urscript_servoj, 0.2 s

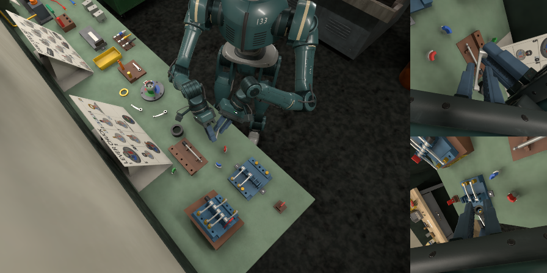R joints 56 7 -32 88 -136 90 84, 587 -2 177, 43 48 -76, -48 -59 -65, 16. L joints 56 17 -43 106 -139 88 80, 548 14 186, 58 -40 -71, 18 -79 59, 16. Torso joints 435. Base. Camera 977 170 1062, -39 -20 -90, -32 94 -7
servoj([0.9806, 0.1249, -0.5621, 1.5408, -2.3727, 1.5751, 1.4738]) # right
rq_move(218) # right
servoj([0.9813, 0.2978, -0.7512, 1.8418, -2.4313, 1.5332, 1.3900]) # left
rq_move(218) # left
set_torso([0.435])
set_base([0.000, 0.000, 0.0000])

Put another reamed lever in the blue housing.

rq_move(255) # right
servoj([0.9824, 0.2971, -0.7510, 1.8392, -2.4306, 1.5329, 1.3890]) # left
rq_move(255) # left
